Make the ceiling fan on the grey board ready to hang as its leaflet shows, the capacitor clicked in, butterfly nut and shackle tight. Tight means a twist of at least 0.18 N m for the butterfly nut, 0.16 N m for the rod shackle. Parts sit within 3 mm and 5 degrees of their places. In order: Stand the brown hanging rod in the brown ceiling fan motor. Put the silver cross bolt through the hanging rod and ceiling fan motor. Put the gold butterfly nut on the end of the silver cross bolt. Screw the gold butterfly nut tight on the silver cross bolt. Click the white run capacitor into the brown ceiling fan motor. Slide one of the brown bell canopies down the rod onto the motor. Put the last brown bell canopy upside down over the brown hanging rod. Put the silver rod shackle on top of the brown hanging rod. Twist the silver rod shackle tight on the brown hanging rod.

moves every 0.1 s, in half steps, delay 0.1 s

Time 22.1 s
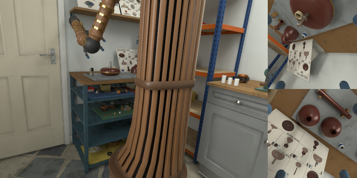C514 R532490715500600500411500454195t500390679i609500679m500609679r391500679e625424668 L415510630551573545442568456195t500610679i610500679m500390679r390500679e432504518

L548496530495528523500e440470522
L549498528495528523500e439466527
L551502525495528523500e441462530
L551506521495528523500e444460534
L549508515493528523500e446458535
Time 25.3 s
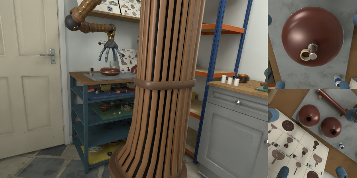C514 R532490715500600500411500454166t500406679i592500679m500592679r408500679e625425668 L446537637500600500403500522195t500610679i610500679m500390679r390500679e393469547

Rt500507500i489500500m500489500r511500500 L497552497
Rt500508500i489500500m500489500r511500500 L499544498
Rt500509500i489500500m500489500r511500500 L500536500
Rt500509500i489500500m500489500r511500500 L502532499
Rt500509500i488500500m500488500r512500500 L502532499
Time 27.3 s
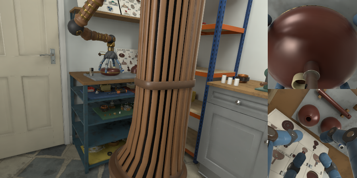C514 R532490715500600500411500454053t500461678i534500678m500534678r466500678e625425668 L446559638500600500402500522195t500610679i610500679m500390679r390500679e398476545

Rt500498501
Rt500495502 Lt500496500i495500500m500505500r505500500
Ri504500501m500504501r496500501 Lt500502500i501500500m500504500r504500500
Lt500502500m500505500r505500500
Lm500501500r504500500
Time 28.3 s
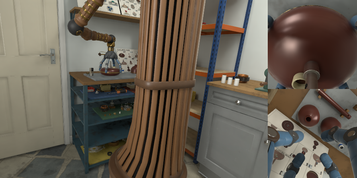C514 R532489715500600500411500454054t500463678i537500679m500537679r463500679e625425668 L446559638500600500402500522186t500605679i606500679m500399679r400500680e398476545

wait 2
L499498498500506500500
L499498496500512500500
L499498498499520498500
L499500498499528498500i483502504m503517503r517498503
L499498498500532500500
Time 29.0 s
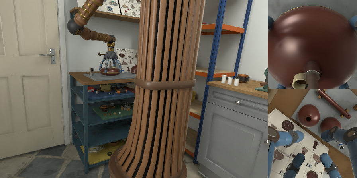C514 R532489715500600500411500454054t500463678i537500679m500537679r463500679e625424668 L446559638500600500404500529185t500605680i605499679m498399679r400502679e397475546

L499498498500534500500
L499498496499534498500
L499498496500532500500i483503504m503517503r517497503
L499498496500526500500e490478514
L499498496499522498500
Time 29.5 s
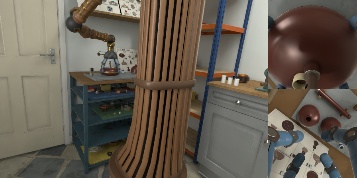C514 R532489715500600500411500454054t500463678i537500679m500537679r463500679e625424668 L446559638500600500416500555186t500605680i605499679m499399679r400501679e394470548

hold
L499498496500506500500
hold
hold
Lt500495502i491501503m502508502r508498502
Lt500499500i500500501m500501500r500501500
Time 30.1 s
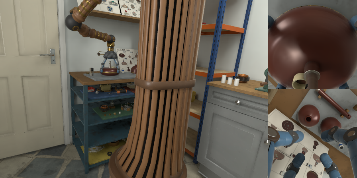C514 R532489715500600500411500454054t500463678i537500679m500537679r463500679e625424668 L446559638500600500421500561186t500605680i606500679m499399679r400501679e393468549

Lt500501500i501500500m500499500r499500500
Lt500501500i501500500m500498500r498500500
Lt500502500i502500500m501498500r498499500
Lt500502500m500498500r498499500
Lt500503500m500494500r494499500
Lm501495500
Lt500501500
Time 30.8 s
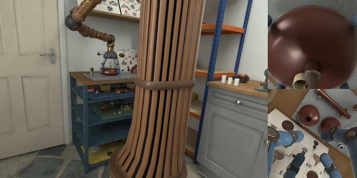C514 R532489715500600500411500454054t500463678i537500679m500537679r463500679e625424668 L446559637500600500422500563195t500609679i609499679m499394679r394501679e393468549

Li501500500m501499500
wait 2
L501492497
L501476497
L499458498r499500500
L497444499
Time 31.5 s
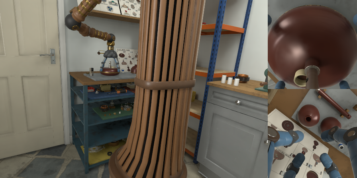C514 R532489715500600500411500454054t500463678i537500679m500537679r463500679e625424668 L446555638500600500422500563195t500610679i610499679m500390679r391500679e392467549

L497432499
L499426498
L501428496
L501436496
L501456496
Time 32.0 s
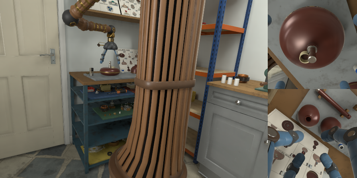C514 R532489715500600500411500454054t500463678i537500679m500537679r463500679e625424668 L446537637500600501422500563195t500610679i610499679m500390679r390500679e388461550

hold
L499496498
hold
hold
L517492501500494500500t500494500i494501500m500506500r506500500
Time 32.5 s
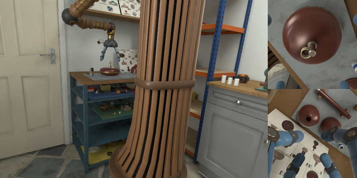C514 R532489715500600500411500454054t500463678i537500679m500537679r463500679e625424668 L446533637500600500422500563195t500610679i610499679m500390679r390500679e387459551

L537482504498488501500t500488500i488501500m500512500r512500500
L555476507496482501500t500489500m500512500r511500500
L566474509496476501500t500491499i490500499m500511499r510500499
L582482517498470501500t500494500i490500500m500512500r511500500
L594492523497466499500t500495500i489500500m500512500r511500500e558520567
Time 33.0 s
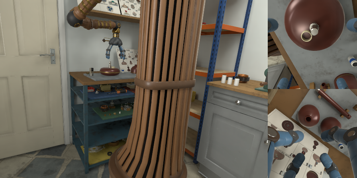C514 R532489715500600500411500454054t500463678i537500679m500537679r463500679e625424668 L459527640500600498413501549170t500596679i595500679m500406679r405500679e392461559

L602502527497462499500t500494500i488500500m500513500r512500500e568520572
L605504530498460501500t500493500i489500500m500512500r511500500
L608504525501460502500t500492500i489500500m500512500r511500500
L606502519503462501500t500492500i488500500m500512500r512500500
L605504517503462501500t500491500i488500500m500512500r512500500
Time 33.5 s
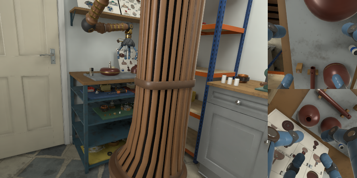C514 R532490715500600500411500454054t500463678i537500679m500537679r463500679e625424668 L488528648500600496401501513141t500585679i578500679m500425679r422500679e411467577

L606506521504460501500t500491500i488500500m500512500r512500500
L602504521504462501500t500490500i488500500m500512500r512500500e579510545
L594502517506466500500t500491500i488500500m500512500r512500500e572504539
L580504513506470500500t500490500i488500500m500512500r512500500e562504528
L564508508506476498500t500488500i488500500m500512500r512500500e553504520
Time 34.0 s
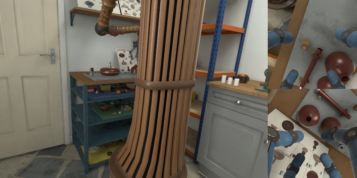C514 R532489715500600500411500454054t500463678i537500679m500537679r463500679e625424668 L516529654500600498403499477108t500571679i560500679m500443679r440500679e434471589

L542514505504484499500t500488500i487500500m500512500r513500500
L522516503504490499500t500488500i487500500m500512500r513500500
L508510499t500487500i487500500m500512500r513500500
L501502497t500487500i487500500m500512500r513500500
Lt500487500i487500500m500512500r513500500
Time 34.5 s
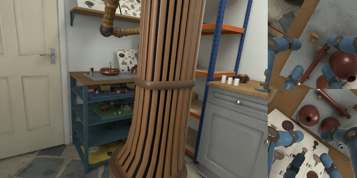C514 R532489715500600500411500454054t500463678i537500679m500537679r463500679e625424668 L524533656500600500406500466070t500551679i541500679m500461679r459500679e442473592

Lt500487500i487500500m500512500r513500500
Lt500487500i494500500m500506500r507500500
Lt500487499i493500499m500506499r507500499
Lt500496499i496500499m500503499r504500499
Lt500497498i491500497m500509497r509500497
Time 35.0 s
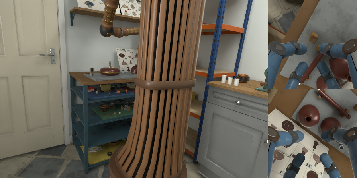C514 R532489715500600500411500454054t500463678i537500679m500537679r463500679e625424668 L525533656500600500406500466037t500530679i527500679m500473679r473500679e442473592

Lt500499500i499500500m500501500r501500500
Lt500497501i500500501
Lt500497501i502500501
Lt500496501m500499501
Lt500497498i495500497m500505498r504500498
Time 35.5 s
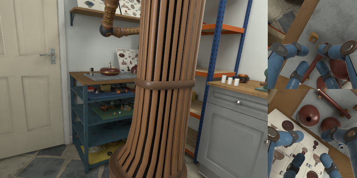C514 R532489715500600500411500454054t500463678i537500679m500537679r463500679e625424668 L524533656500600500406500466032t500527679i525500679m500475678r476500679e442473591

Lt500498500i500499500m500500501r499500500
Lm500499500
Li503500501r498500501
Lm500499500
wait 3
L499502496
L497514497
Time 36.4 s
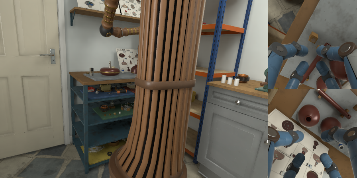C514 R532489715500600500411500454054t500463678i537500679m500537679r463500679e625424668 L524533656500600500406500466030t500525679i525500678m500475679r475500679e442473591

L495528497
L495540497
L494544496
L495546497
L496544499
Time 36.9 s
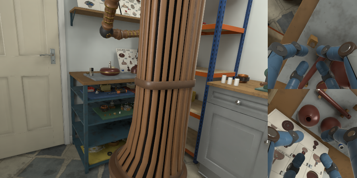C514 R532489715500600500411500454054t500463678i537500679m500537679r463500679e625424668 L523542656500600500406500466030t500525679i525500678m500475679r475500679e443475589

L497538499
L497532499
L497532499
L497532497e504502501
L497526497
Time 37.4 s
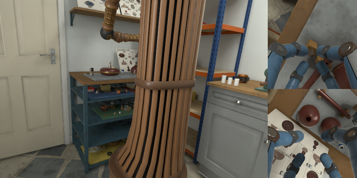C514 R532489715500600500411500454054t500463678i537500679m500537679r463500679e625424668 L523553656500600500406500466030t500525679i525500678m500475679r475500679e445479587

L497516499
L499508498
hold
hold
hold
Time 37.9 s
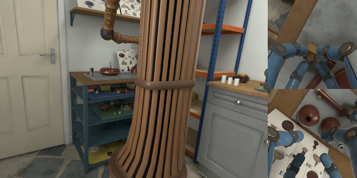C514 R532489715500600500411500454054t500463678i537500679m500537679r463500679e625424668 L523557657500600500406500466030t500525679i525500678m500475679r475500679e445479586

hold
L499498498500502500500t500496500i497500500m500503500r504500500
Lt500495500i496500500m500505500r505500500
Lt500495500i496500500r505500500
Lt500495500i496500500m500505500r505500500
R499498496 Lt500495500i495500500m500505500r505500500
Lt500495500i495500500m500505500r505500500
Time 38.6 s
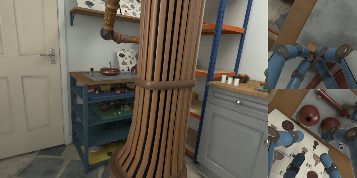C514 R532489715500600500411500454054t500463678i537500679m500537679r463500679e625424668 L523557657500600500406500467019t500519679i522500679m500480679r480500679e445479586

Lt500494500i494500500m500505500r506500500
Lt500494500i493500500r506500500
Lt500499500i492500499m500501499r506500500
L497502499t500500499i497500498r507500499
Lt500495497i492500496m500507497r504500497
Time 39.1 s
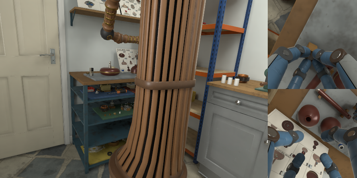C514 R532489715500600500411500454054t500463678i537500679m500537679r463500679e625424668 L523557656500600500406500467011t500513680i519500681m500483680r487500680e445479587

Lt500491496i488500493m500511495r508500494
Lt500489495i483500491m500515493r511500492
Li482500491m500515492r513500493
Lr513500493
L497500499
L497492499m501515492
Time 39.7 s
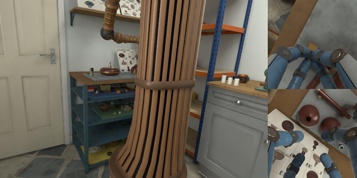C514 R532489715500600500411500454054t500463678i537500679m500537679r463500679e625424668 L523557656501600500406500467008t500512679i519500681m500484680r488500679e445479587

L499480498
L497466499
L497460497t500493496i486500492m501512493r508499495
L501458496i487500493m501511494r507499496
L503456497t500493497m501512494
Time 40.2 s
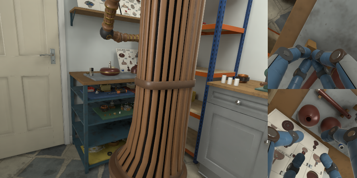C514 R532489715500600500411500454054t500463678i537500679m500537679r463500679e625424668 L522551657500600500406500467008t500511679i518500681m500484680r490500679e444478587

L501452497m502512494
L499450498
L499454498
L499464496e497484516
L499480496t500494497m499509496r507500496e497488511
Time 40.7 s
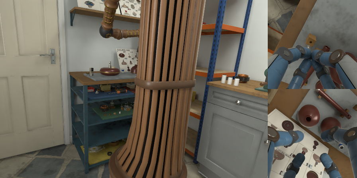C514 R532489715500600500411500454054t500463678i537500679m500537679r463500679e625424668 L523538657500600500406500467002t500509679i513500678m501487678r491500678e442475590

Lt500493496i491500495m499510495r508501495e500494506
Lt500496500i498500501m499502501r502501501
Li497500501m499504501r503501501
Li495500500m499505500r504501500
Li492500499m499507499
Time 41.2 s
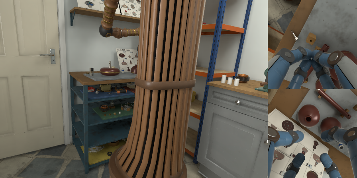C514 R532489715500600500411500454054t500463678i537500679m500537679r463500679e625424668 L523536657500600500406500467004t500510681i514500680m501487680r489499680e442473591

Lt500493496i493500496m499507496r507501496
Lt500491495i490500494m499511494r511501495
Lt500489494i488500492m499513492r513501493
Lt500487493i484500491m499517490r517501491
hold
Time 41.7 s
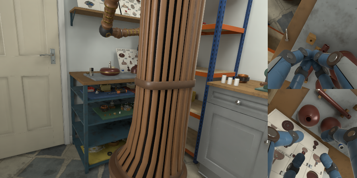C514 R532489715500600500411500454054t500463678i537500679m500537679r463500679e625424668 L523536657500600500406500467001t500510681i512500680m501488681r490499681e442473591

hold
Li485500492
Lt500488493m499516491r516501491
Li486500492r515501491
Lm499515491
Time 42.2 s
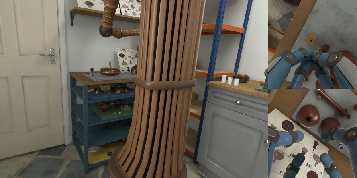C514 R532489715500600500411500454054t500463678i537500679m500537679r463500679e625424668 L523536657500600500406500467001t500509681i512500680m501489681r491499680e442473591

Li485500491m499516491r516501491
hold
hold
hold
hold
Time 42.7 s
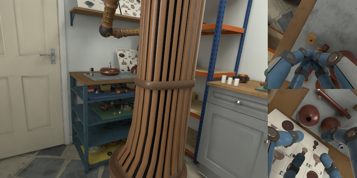C514 R532489715500600500411500454054t500463678i537500679m500537679r463500679e625424668 L523536657500600500406500467001t500509681i511500680m501489681r491499680e442473591

hold
hold
hold
hold
hold
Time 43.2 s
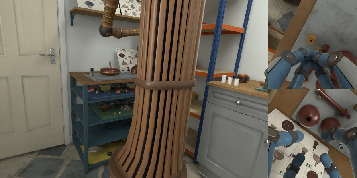C514 R532489715500600500411500454054t500463678i537500679m500537679r463500679e625424668 L523536657500600500406500467001t500509681i511500680m501489681r491499680e442473591

hold
hold
hold
hold
hold
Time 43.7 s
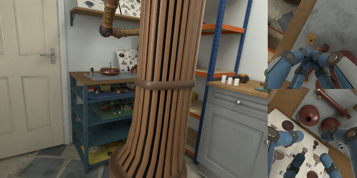C514 R532489715500600500411500454054t500463678i537500679m500537679r463500679e625424668 L523536657500600500406500467001t500509681i511500680m501489681r491499680e442473591

L503500478497504503500
L509502457493508504500t500499498i497500496m499505496r504501496
L516506435490512508500t500532504i530500503m499470503r469501503
L520508422485516511500t500561501i559500502m499441501r440501502e517500507
L526510413483518512500t500565499i562500500m499437499r438501500e513476527
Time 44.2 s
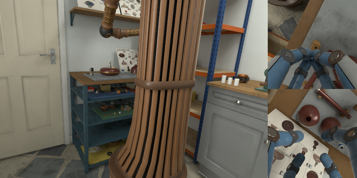C514 R532490715500600500411500454054t500463678i537500679m500537679r463500679e625424668 L525537648497600495404496472011t500516681i516500679m501485680r487499680e443475590

L527510411481518513500t500537495i544500496m499455496r457501496e509452546
L524510414481518513500t500516496i521500496r477500496e512444549
L520508422482516510500e517448545
L516504440485512507500e517458537
L511500458491508505500e516478522
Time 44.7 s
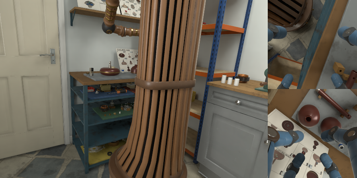C514 R532489715500600500411500454054t500463678i537500679m500537679r463500679e625424668 L531540625484597482402482491138t500579679i579500679m500421679r422500679e446465600

L505498477494504502500e511492509
hold
hold
hold
B498503500
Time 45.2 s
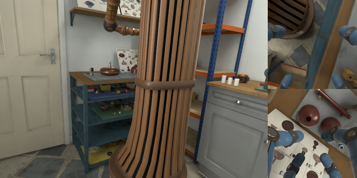C514 R532489715500600500411500454054t500463678i537500679m500537679r463500679e625424668 L533540620481596478402479495140t500580679i580500679m500420679r421500679e448462602

B492513500
B484527500
B478539500
B474545500
B474547500
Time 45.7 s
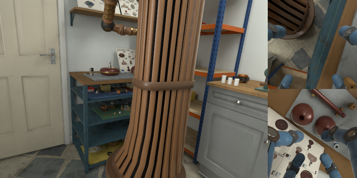C514 R526490706500600499411500454054t500463678i537500679m500537679r463500679e618424658 L527540610480595478402479495140t500580679i580500679m500420679r421500679e441462592

B476542501
B481532500
B489518500
B495506500
B492499500
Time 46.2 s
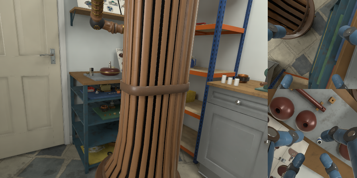C514 R512489684501600500411501454054t500463678i537500679m500537679r463500679e606425638 L513540589481596479402480495140t500580679i580500679m500420679r421500679e429462573

B482498500
L503496489 B470500501
B459501501
B450500501
B442499502
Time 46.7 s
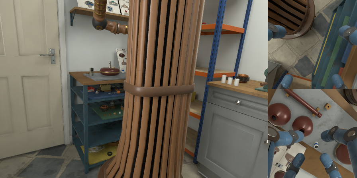C514 R519490676500600499411500454054t500463678i537500679m500537679r463500679e613424627 L520540580481596478402479495140t500580679i580500679m500420679r421500679e435462562

B438500501
B437500500
B436500500
B437500500
B439500501
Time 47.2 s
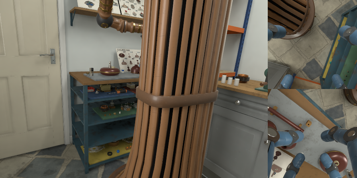C514 R534490645500600500412500453054t500463678i537500679m500537679r463500679e627424598 L535540549481596478402479495140t500580679i580500679m500420679r421500679e450462531

B444500501
B450501501
B458501500
B468500500
B479499500
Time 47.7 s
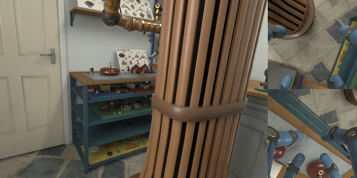C514 R547489618500600500412500453054t500463678i537500679m500537679r463500679e639425572 L548540523481596478402479494140t500580679i580500679m500420679r421500679e463462505

B490500500
hold
hold
hold
hold
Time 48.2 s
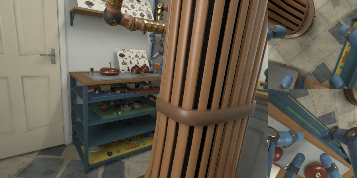C514 R549490614500600500412500453054t500463678i537500679m500537679r463500679e642425567 L550540519481596478402479494140t500580679i580500679m500420679r421500679e466462500

hold
hold
hold
hold
R485496492506494500500 L481504487500498500500t500501500i501500500m500499500r499500500
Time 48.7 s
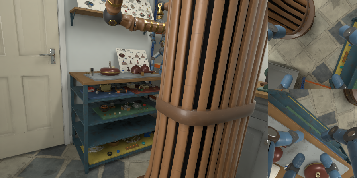C514 R550489613500600500412500453054t500463678i537500679m500537679r463500679e643424567 L551540518481596478402479494140t500580679i580500679m500420679r421500679e466462500

R473494484515486501500 L462510475500494500500t500506500i507500500m500493500r493500500
R456492477523480501500 L446516463500490500500t500512500i512500500m500488500r488500500
R444490472530476501500 L433518457500488500500t500516500i516500500m500484500r484500500
R437490469534472501500 L423522448500486500500t500516500i518500500m500483500r482500500e424516450
R432490468534470501500 L416526444500484500500t500517500i518500500m500482500r482500500e418514443
